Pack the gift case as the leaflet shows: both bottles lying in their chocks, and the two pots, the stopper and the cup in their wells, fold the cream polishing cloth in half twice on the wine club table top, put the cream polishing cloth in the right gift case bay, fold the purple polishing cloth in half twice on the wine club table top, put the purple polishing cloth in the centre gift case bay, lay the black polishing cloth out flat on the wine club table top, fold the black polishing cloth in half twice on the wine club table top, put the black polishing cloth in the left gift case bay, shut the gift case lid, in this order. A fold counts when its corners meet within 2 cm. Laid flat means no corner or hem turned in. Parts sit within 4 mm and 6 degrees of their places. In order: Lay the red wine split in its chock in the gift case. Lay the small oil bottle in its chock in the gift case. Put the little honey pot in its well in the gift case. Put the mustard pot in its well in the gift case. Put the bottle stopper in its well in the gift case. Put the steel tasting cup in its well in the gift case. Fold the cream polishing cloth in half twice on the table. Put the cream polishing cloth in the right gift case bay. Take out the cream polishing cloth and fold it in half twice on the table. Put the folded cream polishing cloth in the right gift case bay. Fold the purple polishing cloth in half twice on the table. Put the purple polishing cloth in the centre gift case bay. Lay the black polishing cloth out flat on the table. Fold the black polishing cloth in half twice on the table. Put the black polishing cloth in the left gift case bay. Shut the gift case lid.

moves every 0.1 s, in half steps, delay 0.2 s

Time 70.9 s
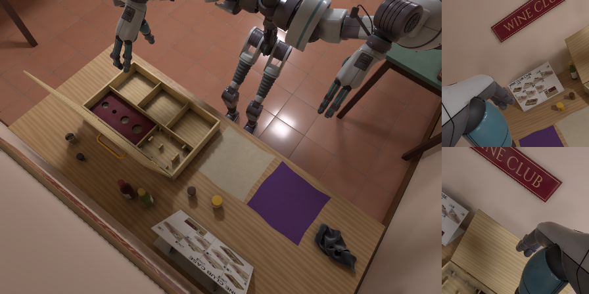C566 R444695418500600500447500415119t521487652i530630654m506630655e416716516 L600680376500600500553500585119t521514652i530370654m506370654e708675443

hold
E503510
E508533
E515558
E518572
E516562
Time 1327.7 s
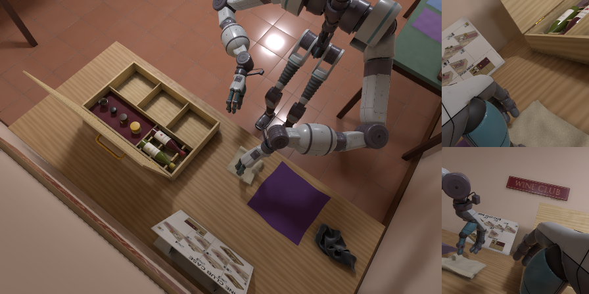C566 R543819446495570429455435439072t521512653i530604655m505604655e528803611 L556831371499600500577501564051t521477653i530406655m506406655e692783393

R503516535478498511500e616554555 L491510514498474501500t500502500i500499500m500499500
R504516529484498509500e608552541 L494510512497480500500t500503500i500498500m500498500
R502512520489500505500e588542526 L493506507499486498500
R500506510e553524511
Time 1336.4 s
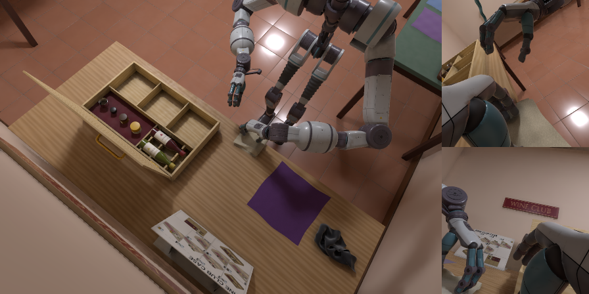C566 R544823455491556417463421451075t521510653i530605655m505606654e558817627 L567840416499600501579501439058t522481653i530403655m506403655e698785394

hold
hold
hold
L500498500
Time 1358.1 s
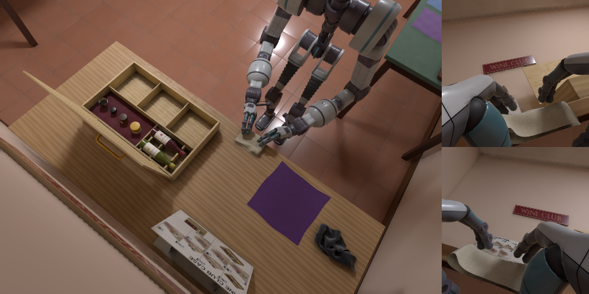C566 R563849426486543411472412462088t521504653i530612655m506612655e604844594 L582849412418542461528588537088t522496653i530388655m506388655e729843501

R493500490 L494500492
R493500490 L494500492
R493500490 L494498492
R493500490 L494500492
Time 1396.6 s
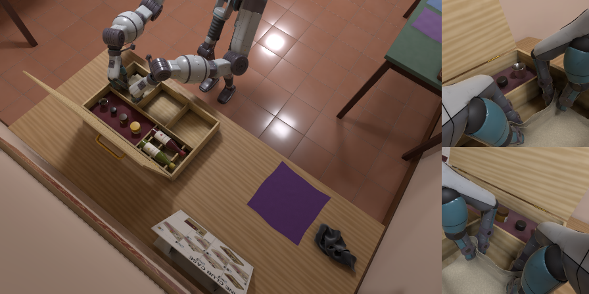C566 R394833480524597490460500408000t521542654i530562655m505563655e417821614 L415834466483597519576500565000t522453655i530433656m505436655e543818516

R504500502t501512497i499498498m500501499 L500500500t500488496i500508497m501503499
Rt500504499i501507500m500508500 L501500502t500498499i500500499m501497500
R502498503t500507499i501509501m500504500 Lt499497499i499503499m500500499
R502498503t500503499i501513500m500506500 L502498503t499500498i500499498m500496499
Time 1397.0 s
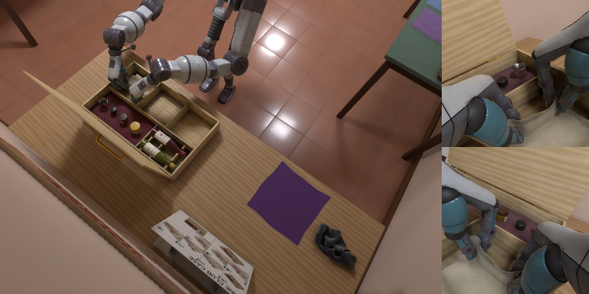C566 R395833481523597489459500409000t521542654i529562655m506564654e418821614 L415834466483597520576500565000t522453655i530432656m506435655e543818516

R504498502t500503499i500506498m500503500 L501498504t499497498i500502498m500499499
R504500502t500497499i500505498m500505500 L502498506t499500498i500499499m500496500
R502498503t500493500i500503499m500507500 L503500505t499505498i500495499m500493500
Ri500503501m500505501 L502500503t500509499i500491499m500489500
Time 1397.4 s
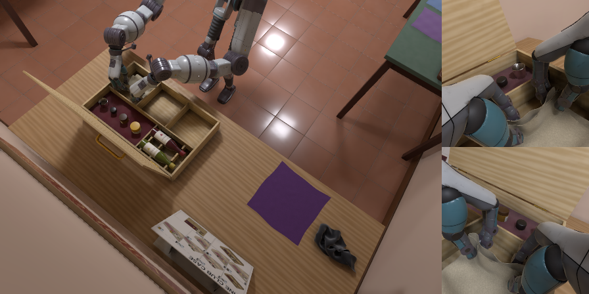C566 R395833481523597489459500409004t521548653i530574654m506571654e418822615 L415834466483597520576500565000t521452653i530432654m506432654e543818516

Rt500495501m500504500 Li500492500m500493500
Lt500504501i500496501m500497500
Ri500499500 Lt500501501m500498501
R500502500
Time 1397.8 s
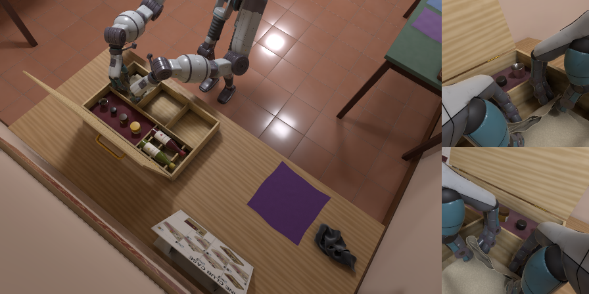C566 R395833482523597489460500409016t521540653i530577655m506576654e418822615 L415833467483597519576501565016t521460652i530423654m506424654e544818517

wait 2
Rm500500501
hold
R500500500498500501500 L499500498498500501500
R501500502494500502500 L502498499496500505500
R502498503488502504500 L504498502492498510500m500498501
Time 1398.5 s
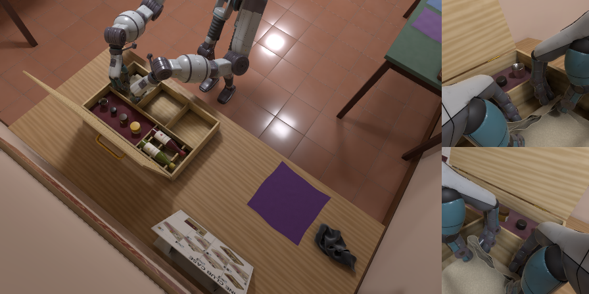C566 R395833482523597489459500409016t521540653i530576654m506577655e418822615 L415833467483597519576501565017t521461653i530424654m506424654e544819517

R503498505485502506500m500499499 L505496504489498512500
R505498507483502507500t500499500i500501500m500500499 L503498505488498514500m500500499
R503498505483504507500t500500499i499500500m500499500 L503494505488496514500t500501500i500499500m500500499
R503500505481504508500t500498500i500502500m500502500 L503496505486496515500
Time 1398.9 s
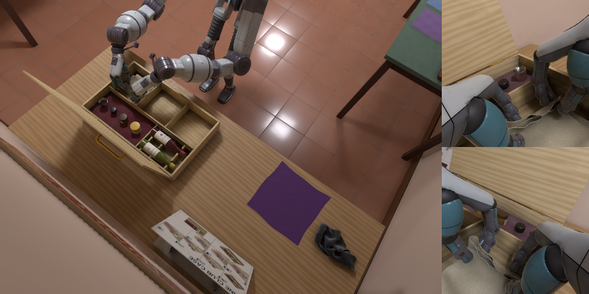C566 R396833482520596481459490409016t521540653i530576654m506576655e420825619 L416833467476596513575510565017t521461653i530424654m506422655e548821519

R505498507481504511500t500499500i499500500m500501500 L502496503484496516500
R503498505479506512500t500497500i500503500m500503500 L502496503483494517500t500502500i500498500m500498500
R504496502478508513500t500499500i500501500m500501500 L502496503481494518500t500501500i500499500m500499500
R504496502476508514500t500497500i500503500m500503500 L502496503479494519500t500503500i500497500m500497500
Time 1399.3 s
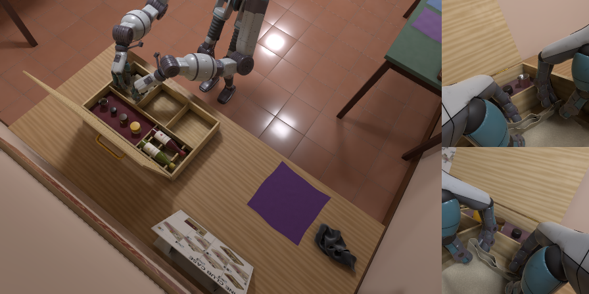C566 R396832483513594468457476413018t521539653i530577654m506577654e424829626 L416832467465594502571525566019t521462653i530423654m506422654e553826524

R503496500474506516500t500499500i501500500m500501500 L501496502479492519500t500501500i500499500m500499500
R503498500476506514500t500496500i500504500m500504500 L498496501479494519500t500504500i500496500m500496500
R502498499478506513500t501500500i500501500m500501500 L498496501481494518500t500501500i500499500m500499500
R502496499479504512500t501497500i500504500m500503500 L500496500483496517500t501504500i500496500m500496500
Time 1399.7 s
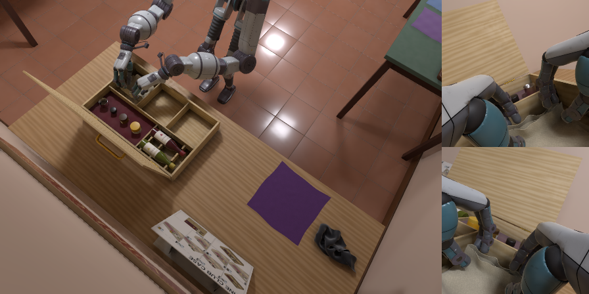C566 R396830482502588452457457421023t521536653i530579655m506580654e431835633 L416830467453588488563543564023t521464653i530421654m506420654e557832532

R499494498481502511500i500502500 L499496498484498516500t501502500m500498500
R498494497481502511500t500496500i500504500m500503500 L498496497483498514500t500504500i500496500m500496500
R498494497480502509500t500498500i500502500 L496496498483498514500t500502500m500498500
R498496497484502509500t500497500i500503500m500503500 L496496498486498512500t500504500i500497500m500497500
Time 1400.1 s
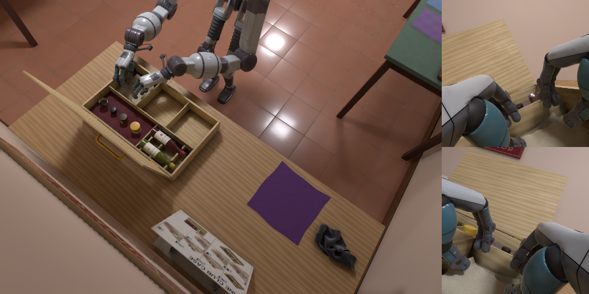C566 R396829482493580440459443429029t522534653i530583654m506583655e437838637 L415828466444580477556557560030t522467653i530417654m506416654e560836539

R497494495487500506500t500494500i500505500m500506500 L495496496490498510500t500506500i500494500m500494500
R496494491491500504500t500497500i500502500m500503500 L494496495493498507500t500503500i500497500m500497500
R494498492495500503500t500495500i500504500m500504500 L493496493496500505500t500505500i500495500m500495500
R494498492497500502500t500499500i500501500m501500500 L493494490t500501500i500499500m500499500
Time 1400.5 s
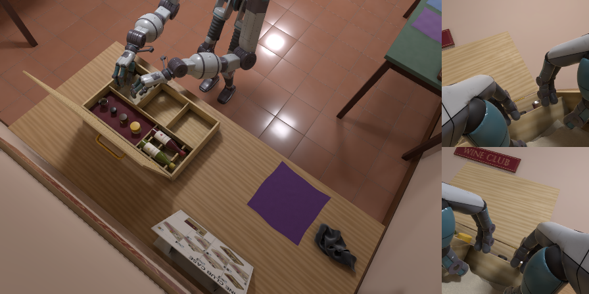C566 R395827480489573432462434435038t521529653i530587655m506587655e440840639 L414827466439573469551566555040t521472653i530412654m506412654e560838544

R494496492t500496500i500504500m500504500 L495496489498500501500t500504500i500496500m500496500
R493496490498500501500t500494500i500506500m500506500 L493496490497500502500t500507500i500494500m500494500
R493494490t500498500i500501500m500502500 L493496493t500502500i500498500m500498500
R493496490498500501500t500497500i500503500m500503500 L493496490t500504500i500497500m500497500
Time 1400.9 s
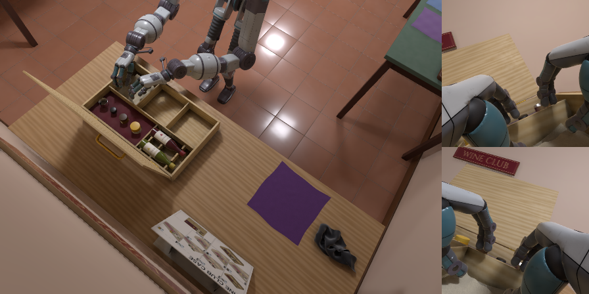C566 R394827478488571431463432437044t521526653i530590655m506590655e440840638 L413826464437571468550568554047t521475653i530408654m506408654e558838544

R493498490t500495500i500505500m500505500 L493496490t500505500i500495500m500495500
R491498491t500497500i500503500m500502500 L493498490t500503500i500498500m500497500
R491496491t500495500i500504500m500504500 L493498490t500505500i500496500m500496500
R493498493t500494500i500506500m500506500 L493500490t500507500i500494500m500494500
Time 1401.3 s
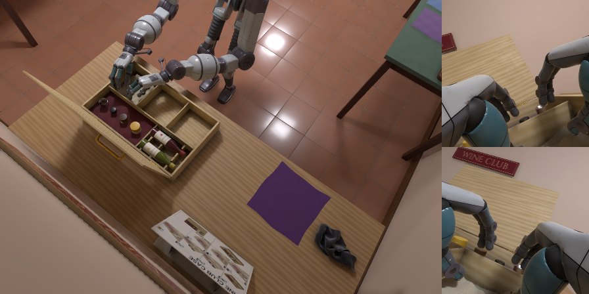C566 R392826476487570430463431437054t521521653i530596655m506596655e439839636 L411825462437570467549569553058t521481653i530403655m506403654e557837543

R493498490t500498500i500502500m500502500 L493498490t500502500i500498500m500498500
R493498490t500496500i500504500m500504500 L491498491t501504500i500496500m500496500
R495498489t500494500i500505500m500505500 L491498491t501504500i500496500m500497500
R494500492t500498500i500502500m500502500 L491500491t500502500i500498500m500498500
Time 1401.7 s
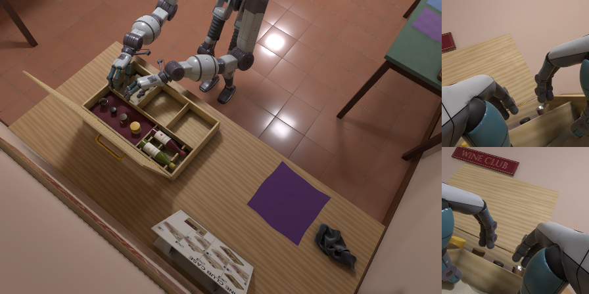C566 R391825475487570430463431438063t521517653i530600655m506600655e438838634 L410825460437570467549569553067t521486653i530399655m506398654e556836541

R494500492t500496500i500504500m500504500 L494500492t500503500i500497500m500497500
L497498495
hold
R500500500 L500500500
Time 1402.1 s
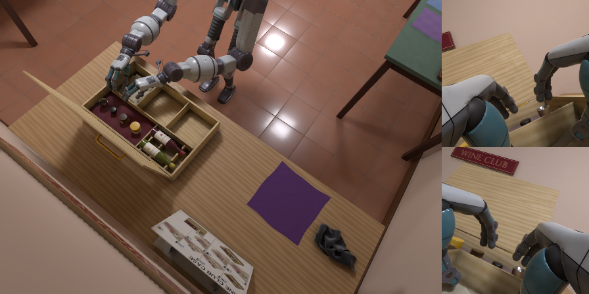C566 R390825473487570430463431437071t521512653i530604655m506604655e436837633 L408825458437570467549569553073t521489653i530395655m505395654e554836540

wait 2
R500494500 L500494500t500499500i500501500m500501500e502500496
R502486499t501501500i500498500m500498500 L501488502t500498500i500502500m500502500e504500495
R502478499500502500500 L503482505t500496500m500501500e504498495
R501472502502502499500t500503500 L505480504502498499500t500491500i500505500m500502500e504496495
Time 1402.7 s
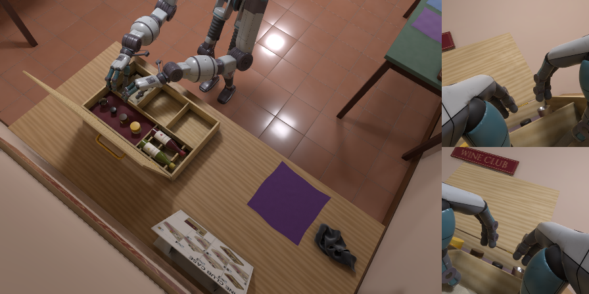C566 R390825473487570430463431437074t521511653i530605655m506605655e436837632 L408825458437570467549569553075t521490653i530394655m505394654e554835540

R501472504505500497500t500503500 L507478503505498497500t500498500i500502500m500503500e506490481
R500476503510500493500t500509500i500495500m500497500 L506478501510500493500t500495500i500504500e509484467
R500478503515500490500t500502500i500497500 L506478501515500490500t500501500i500501500m500501500e506480459
R497476502516500488500t500506500i500495500 L508478497516500488500t500499500i500503500m500503500e500476458
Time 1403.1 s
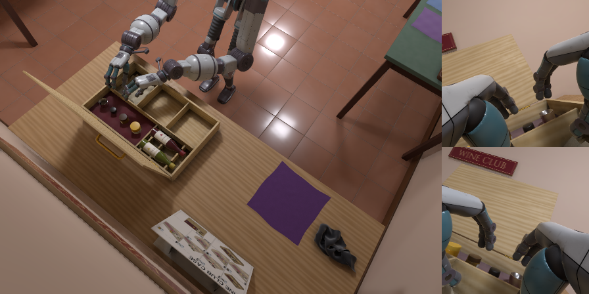C566 R390820473488571431462432437070t521513653i530604655m506604655e436837631 L409821459438571468549568554066t521483653i530398655m506396654e555835538

R493478505518500487500t501516498i500489499m500493499 L508478497518502487500t500497500i500503500m500502500e496476459
R495480506518500487500t500502500i500497500m500497500 L506476498518502487500t501489499i500507499m500504499e492474461
R496480505518500487500t500501500i500498500m500498500 L508480497518500485500t500498500i500502500m500502500
R498478504518500487500t499494501m500498500 L509480496517500486500t500499500i500502500m500505500
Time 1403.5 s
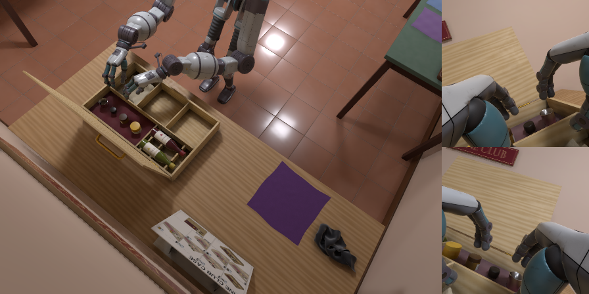C566 R389816474493579439457443430057t522521653i530597655m506600655e432834627 L411816459443579476554558561062t521483653i530401655m506399654e555830530

R498482504517500486500 L508484497518500487500t500497500i500503500m500502500
R497486507517500486500t500500501i500498500m500498500 L508484497518500487500t500490499i500508500m500503500
R497488507518500487500t500501500i500499500 L506484498518500487500t499500500i500502500
R497488507518500487500t500506499i500497500m500499500 L508486497518500487500t500499500i500501500m500502500
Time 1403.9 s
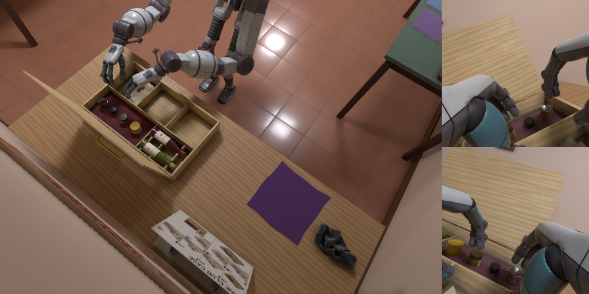C566 R389812475501586449452456424054t521522653i530595655m506596654e427830622 L413813459451586486559545567054t522478653i530405654m506404654e552825523

R496488505518500487500t500502499i500499500 L509490499518500487500t500504500i500498500m500503500
R495490506517500486500 L509490499518500487500t500501500i500501500m500501500
R495490506517500486500t500505500i500496500m500498500 L506490498518500487500i500499500m500499500
R496490505516500488500t500500501i500499500m500499500 L505488497516500488500t500496500i500502500m501500500
